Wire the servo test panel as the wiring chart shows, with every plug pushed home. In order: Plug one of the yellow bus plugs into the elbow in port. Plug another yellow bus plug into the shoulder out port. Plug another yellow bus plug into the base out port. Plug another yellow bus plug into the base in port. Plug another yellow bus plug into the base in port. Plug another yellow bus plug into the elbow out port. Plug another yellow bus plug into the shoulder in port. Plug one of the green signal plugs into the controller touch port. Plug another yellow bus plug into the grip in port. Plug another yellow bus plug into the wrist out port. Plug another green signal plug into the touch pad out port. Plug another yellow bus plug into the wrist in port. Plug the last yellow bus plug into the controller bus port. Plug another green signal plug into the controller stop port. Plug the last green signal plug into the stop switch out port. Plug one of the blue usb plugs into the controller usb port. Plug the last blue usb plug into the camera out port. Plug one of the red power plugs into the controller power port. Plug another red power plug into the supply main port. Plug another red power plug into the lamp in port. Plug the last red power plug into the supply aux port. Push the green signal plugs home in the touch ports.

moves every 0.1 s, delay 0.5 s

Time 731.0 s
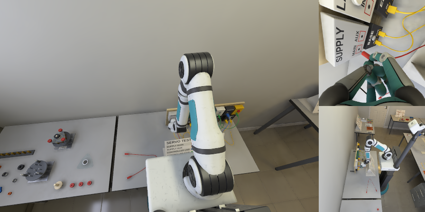C553 R532721372494586551450541424017t500532587i507494645m492492625r495501642l518504602e536565343

R501499502
R500499502
R500499503
hold
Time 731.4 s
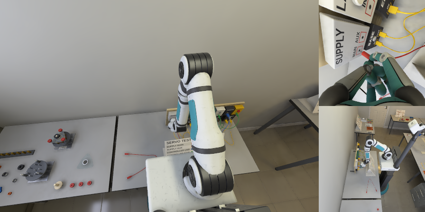C553 R533722374494586551450541424017t500533587i507494645m492492625r495501642l519504602e536566344

R501499501
hold
hold
hold
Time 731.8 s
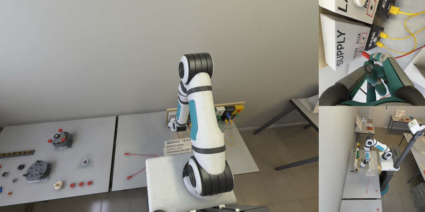C553 R532722375494586551451541424017t500532587i507494645m492492625r495501642l518504602e537566344

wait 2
R501499501
R502498501
R501498502
R501499503
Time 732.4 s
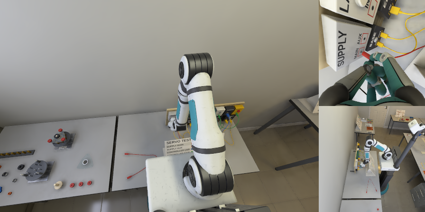C553 R532722376494586551451541424017t500532587i508494645m492492625r496502642l518504602e537566344

R501499503
R501499503
R501500504
R500500504
hold
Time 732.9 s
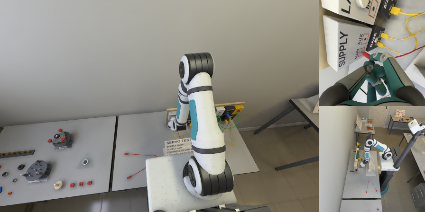C553 R532722376494586551451541424017t500532587i508495645m492492625r496503642l519504602e537566344

Rr511485485
hold
Ri483507488
hold
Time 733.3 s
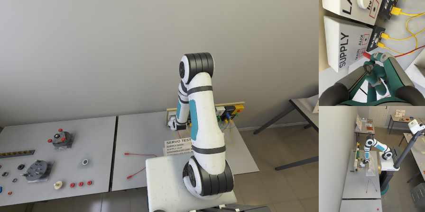C553 R533722377494586550451541423017t500533588i509495645m492492625r498504642l518504602e537566344

hold
R500498503
R500497504
R500498505
R500498505
R500498505
R500499506
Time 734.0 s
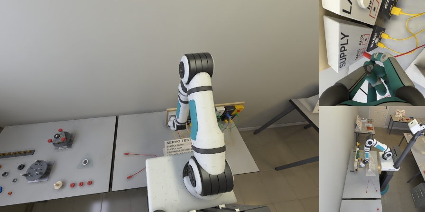C553 R532722377494586550450541423017t500533587i510496645m492492625r498504642l519504602e537566344

hold
R500499505
hold
hold
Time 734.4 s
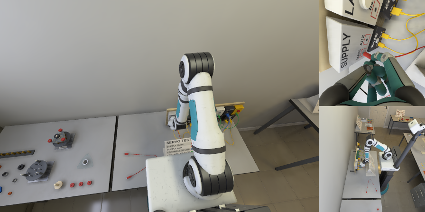C553 R532721377494586550450541423017t500532587i510496646m492492625r498504642l518504602e537565344

hold
R499499506
R499499507
R499498508
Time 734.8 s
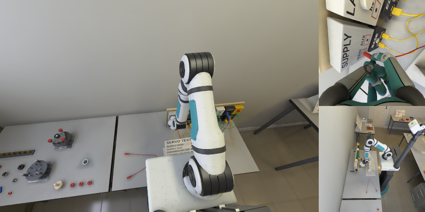C553 R532721378494586550450541423017t500533587i510496646m492492625r499505642l519504602e537565344

R499498509
R499499509
R499499509
R499499509
hold
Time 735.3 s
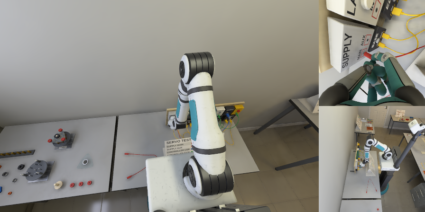C553 R532721378494587550450541423017t500532587i511497646m492492625r499505642l518504602e537565344

hold
hold
hold
R499499509
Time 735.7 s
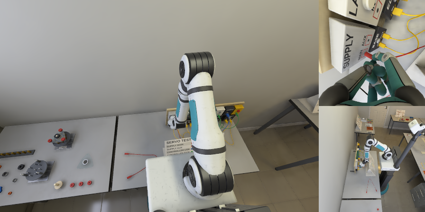C553 R532721379494587550450541423018t500533587i512498646m492492625r500506642l519504602e537565344

R498499510
hold
R500501503
hold
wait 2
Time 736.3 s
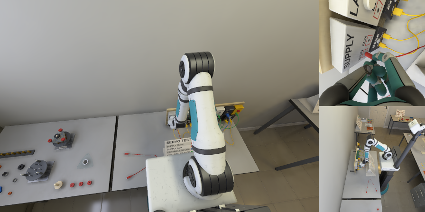C553 R532721379494586550450541423016t500532587i511498645m492492625r501503640l518504602e537565344

hold
R501499499
R501499498
hold
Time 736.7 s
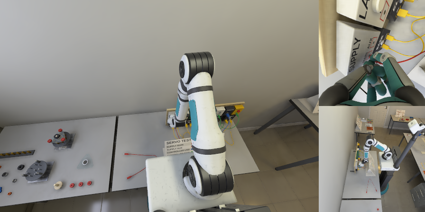C553 R531721381494586551450542424015t500533587i508495644m492491625r499500639l519504602e537565343

hold
hold
hold
hold
R501498498
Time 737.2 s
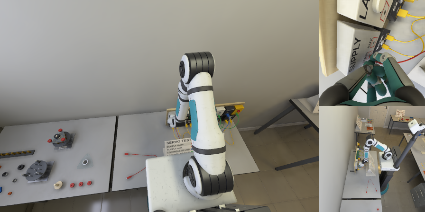C553 R532720381494586551450542424015t500532586i507495644m492491625r499500639l519503602e537565343

R501496496
R501496495
R501498494
R501499494
R502499495
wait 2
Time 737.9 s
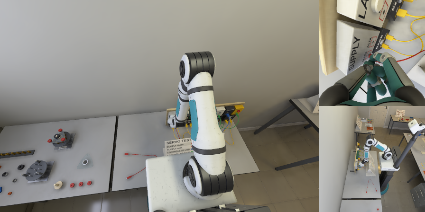C553 R532720380494586551451541424015t500532587i507495644m492491625r498500639l519503602e537564342

hold
hold
hold
Ri512499502r492513506
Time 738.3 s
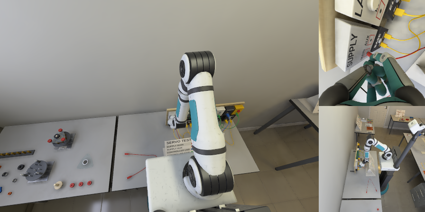C553 R532719378494586551450541424015t500532587i507495644m492491625r498500639l519503602e537564342

hold
Rr492513506
Rr493510504
Ri503499501
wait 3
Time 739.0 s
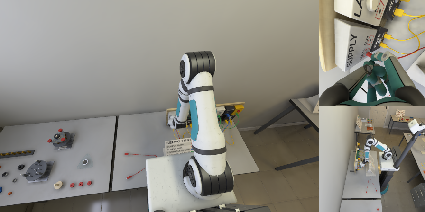C553 R532719378494586551450541424019t500532587i513495645m492492625r495506642l518504602e537564342

hold
R501502498
R502506496
R502508496
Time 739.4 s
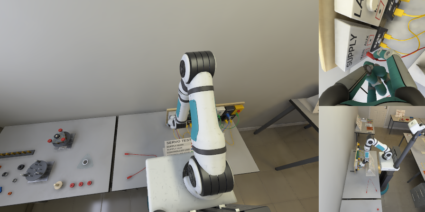C553 R532719378494586551450541424027t500533587i519494646m492492625r488516646l519504602e537564342

R503507496
R502506496
R502504497
hold
hold
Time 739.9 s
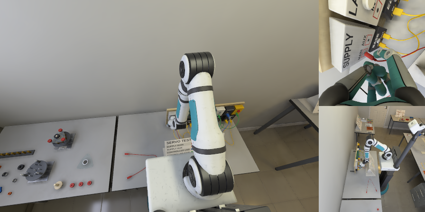C553 R532721377494586551451541424027t500532587i519494646m492492625r488516646l518504602e537565343

hold
hold
hold
hold
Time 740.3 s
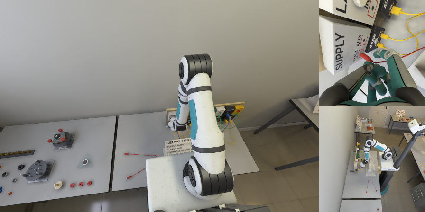C553 R533724376494586551451541424027t500533587i519494646m492492625r488516646l519504602e537568345

Ri490503500r506492500
Ri484505494r510487494
Ri483506492r510486492
Ri482506488r511485489
Ri482507487r511486488
Ri482508485r512486486
Rr513486486
Ri484509486
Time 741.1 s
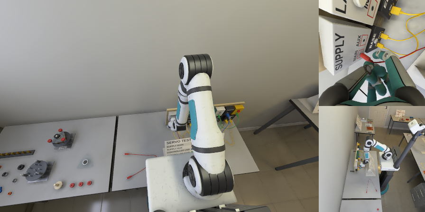C553 R533724376494586551450541424023t500533587i513496646m492492625r492511646l519504602e537568345

hold
Rr508487488
Rr508487489
hold
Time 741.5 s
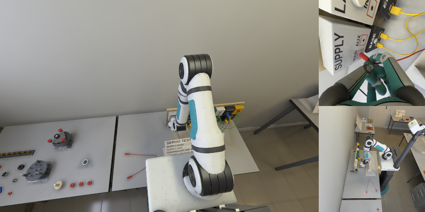C553 R533724376494586551451541424019t500532587i506496642m492492625r494506643l518503602e537568345

hold
hold
hold
hold
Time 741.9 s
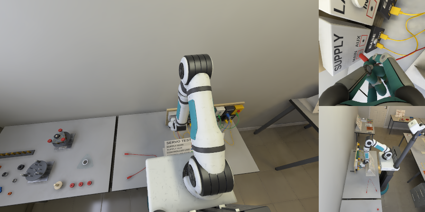C553 R533724376494586551450541424017t500532587i503497640m492492625r499505641l518504602e537568345

Ri496505499r500496500
Ri509501505r493505504
Ri511500505r492506504
Ri515498506r489508505
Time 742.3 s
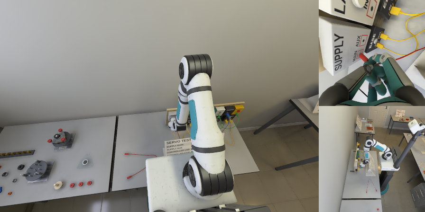C553 R533724376494586551450541424017t500533587i503496640m492492625r500505641l519504602e537568345

Ri509498503r486511505
Ri504499501r495504502
Rr501500500
Ri499500500r505497499
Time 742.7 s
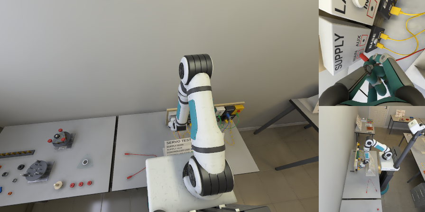C553 R533724376494586551450541424019t500532587i506497643m492492625r497508643l518504602e537568345

Rr504497499
hold
hold
R501499500
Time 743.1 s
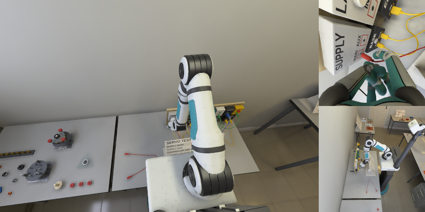C553 R533724376494586551450541424028t500533587i516495646m492492625r486516648l519504602e537568345

hold
hold
R501498499
hold
hold
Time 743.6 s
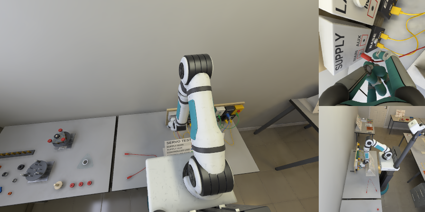C553 R533724376494586551451541424025t500532587i516495647m492492625r490513647l518504602e537568345

hold
Ri491502500r505493500
hold
Ri493502500
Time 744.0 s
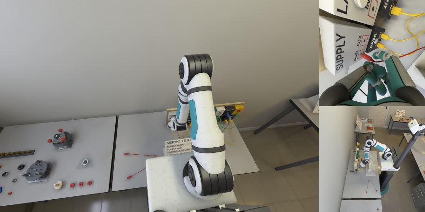C553 R533724377494586551451541424025t500533587i516495647m492492625r490513647l519504602e537568345

hold
Ri496502498r504496497
Ri494503496r505494495
Ri492504495r507493494
Ri491505494r508492494
Ri490505493r509491493
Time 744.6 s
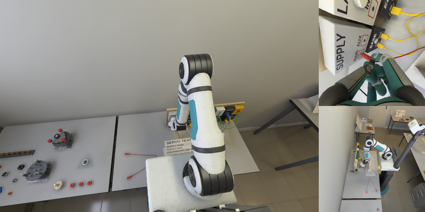C553 R533724377494586551451541424021t500532587i510496648m492492625r493509648l519504602e537568345

Ri488506492r509490492
hold
hold
R501499500
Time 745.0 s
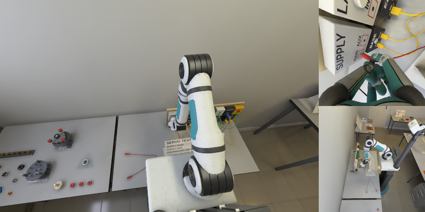C553 R533724377494586551451541424020t500533587i509497647m492492625r494508647l519504602e537568345

R501498501
R500497501
R500497502
Ri498501499r501498499
Ri496501499r502498499
Ri495501498r503496498
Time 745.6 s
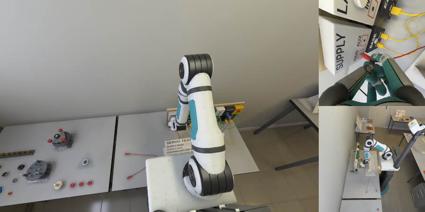C553 R533724377494586551451541424020t500533587i509497647m492492625r494507647l519504602e537568345

Ri492501497r503493497
Ri490501495r504491496
Ri488501494r505489494
hold
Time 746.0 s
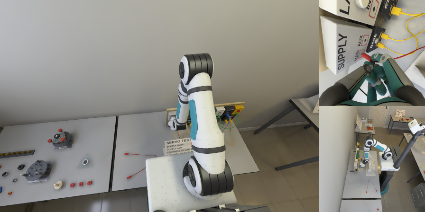C553 R533723377494586550451541423020t500532587i510497647m492492625r494508647l518503602e537567345

hold
Ri492503494r505494494
Rr506493494
hold
hold
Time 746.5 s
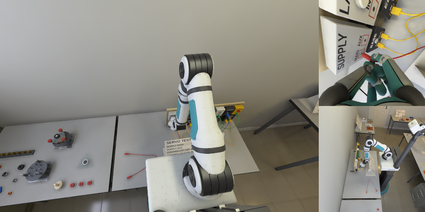C553 R533723377494586550451541423020t500533587i509497648m492492625r494508648l519504602e537567345

Rr505493495
hold
hold
hold
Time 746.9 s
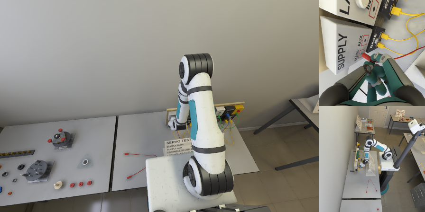C553 R533723377494586550451541423020t500532587i509497647m492492625r494508647l518503602e537567345

hold
Ri485504490r509488490
Ri485505489r509487489
hold
hold
Rr510489491
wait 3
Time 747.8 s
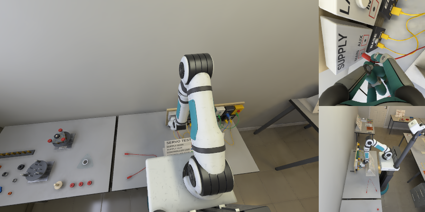C553 R533723377494586550451541423020t500532587i509497646m492492625r494507646l518503602e537567345

hold
R500498503
R500498504
R501498505
R501498506
R500498506
R500498507
hold
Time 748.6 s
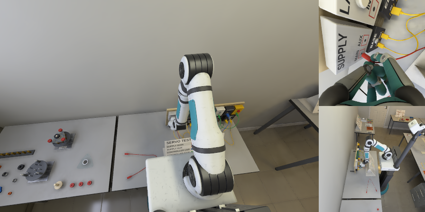C553 R533723377494586550450541423020t500533588i509497646m492492625r494507646l519503602e537567345

R500498506
hold
hold
hold
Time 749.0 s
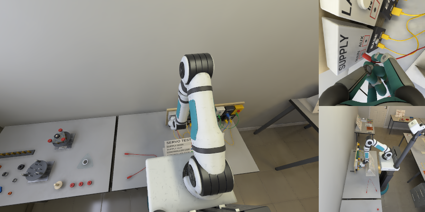C553 R533723378494586550451541423020t500532587i510498646m492492625r496508646l518504602e537567345

R500498506
R499498508
R499498509
R500498509
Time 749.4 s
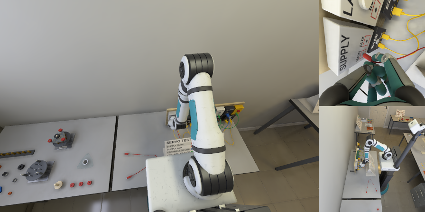C553 R533723378494586550451541423020t500533588i510499646m492492625r496509646l519503602e537567345

R500498510
R500498510
hold
R499498509
hold
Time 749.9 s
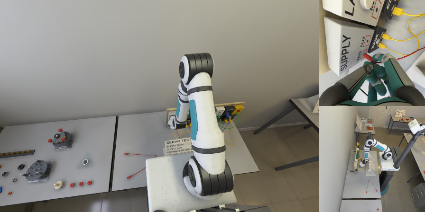C553 R532722379494587550451541423021t500532587i511500646m492492625r497510646l518504602e537567345

hold
hold
hold
R501499504
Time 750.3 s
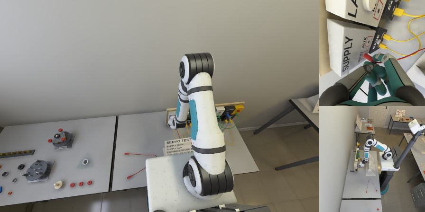C553 R532722380494587550451541423021t500533587i511500646m492492625r497510646l519504602e537566345

R501500501
R501500500
R501500499
hold
hold
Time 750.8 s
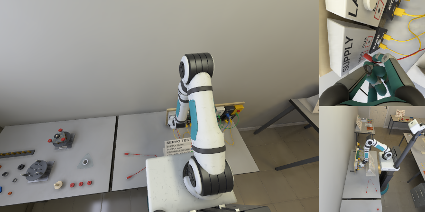C553 R532722380494587550451541423021t500532587i511500646m492492625r497511646l518504602e537566344

hold
hold
hold
Ri502499499r499502499
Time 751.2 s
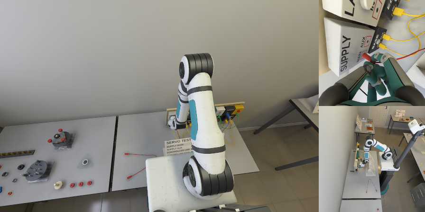C553 R532723379494586550451541423020t500533587i509497646m492492625r495508646l519504602e537567344

Ri510497500r494508500
hold
Ri510496500r493508500
Ri507497501r495506501
Ri502499501r498502501
Rr500500501
Ri498501501
